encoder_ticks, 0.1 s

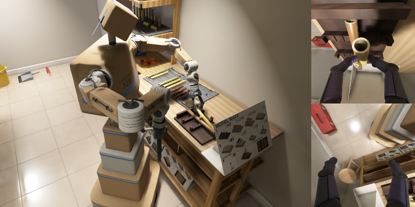R joints 101 41 -103 123 -83 5 60, 316 -276 204, -4 -4 -100, -35 94 -3, 126, tips 0 -74 146, 0 74 147. L joints 77 39 -104 82 -36 0 -2, 501 204 96, 30 -42 -86, 70 71 -10, 18, tips 0 18 145, 0 -17 146. Torso joints 589. Base. Camera 464 -970 1010, -18 78 -60, 97 23 1
3198,2514,878,3444,1098,2107,2735,126,0,-74,146,0,74,147,2927,2489,868,2978,1635,2043,2024,18,0,18,145,0,-17,146,589,0,0,2048

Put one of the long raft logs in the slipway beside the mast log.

3198,2514,877,3444,1098,2107,2735,126,0,-74,146,0,74,147,2908,2481,866,2958,1652,2043,2011,3,0,4,139,0,4,137,589,0,0,2048
